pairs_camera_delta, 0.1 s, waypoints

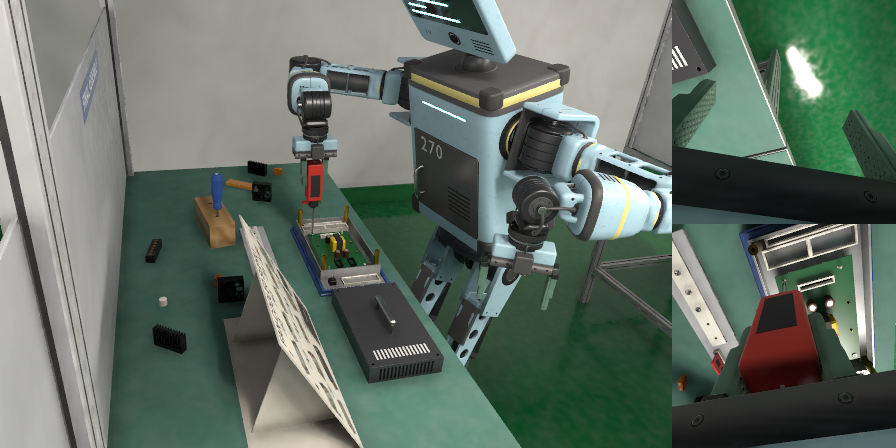R -60 -117 1538, -4 88 46, 97 -7 23, 42. L 344 142 1113, -6 89 45, 97 16 -19, 110. Base. Camera 806, 6 -88 -46

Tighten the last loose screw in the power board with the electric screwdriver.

R: position x=+0 y=+4 z=+2 rotation rx=-0.3 ry=+0.1 rz=-0.1 grip=-10 | L: position x=-1 y=+0 z=-1 | base forward=+0 left=+0 turn_left=+0.0
